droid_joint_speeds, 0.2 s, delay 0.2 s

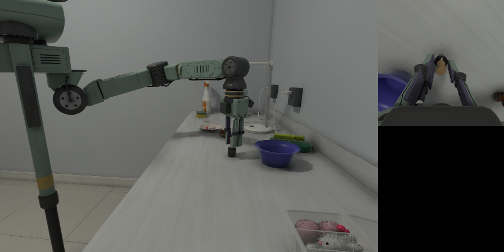R joints 9 106 94 74 74 91 -75, 645 -441 59, 0 0 -100, 12 99 0, 28. Torso joints 529. Camera 103 -905 275, 59 78 -23, 80 -61 0

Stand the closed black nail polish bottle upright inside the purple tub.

[0.01, 0.01, 0.01, -0.01, -0.01, 0.00, -0.14, 0.77, 0.000]
